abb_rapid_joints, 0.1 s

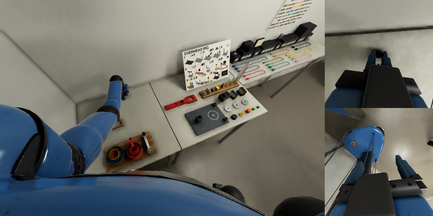R joints 0 -55 144 0 -89 0, 123 -215 86, 0 0 -100, 0 -100 0, 94. L joints 21 39 40 0 -61 -1, 668 439 22, 29 11 -95, 34 -94 0, 20. Torso joints 748. Base. Head 12 58. Camera 98 14 839, 52 11 -85, 21 -98 0
T_ROB_R: MoveAbsJ [-0.5,-54.7,143.7,0.0,-89.1,0.5], vmax, fine, tool0;
T_ROB_R: g_MoveTo 94.0;
T_ROB_L: MoveAbsJ [20.9,38.7,40.3,0.3,-61.1,-1.0], vmax, fine, tool0;
T_ROB_L: g_MoveTo 20.3;
Set_torso [747.7];
Set_base [0.0,0.0,0.0];
Set_head [12.0,57.9];

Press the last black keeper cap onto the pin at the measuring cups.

T_ROB_R: MoveAbsJ [-0.3,-54.8,143.7,0.0,-89.0,0.3], vmax, fine, tool0;
T_ROB_L: MoveAbsJ [20.9,35.9,48.5,0.3,-66.5,-0.9], vmax, fine, tool0;
T_ROB_L: g_MoveTo 0.0;
